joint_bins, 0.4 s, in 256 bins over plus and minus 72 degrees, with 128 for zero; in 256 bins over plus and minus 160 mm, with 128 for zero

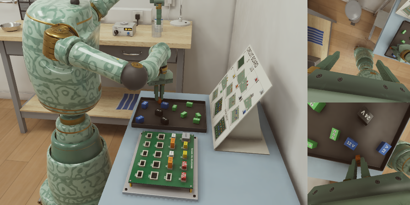R joints 85 26 -88 106 -139 109 113, 438 -78 35, 0 -1 -100, -93 -38 1, 12. L joints 135 46 -98 107 162 -124 105, 428 211 317, 0 0 -100, 0 -100 0, 110. Torso joints 298. Base. Camera 461 -1265 654, -3 88 -48, 100 4 0

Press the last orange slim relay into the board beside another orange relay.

140 131 131 132 137 136 117 0 128 128 128 128 128 128 128 255 128 128 128 128
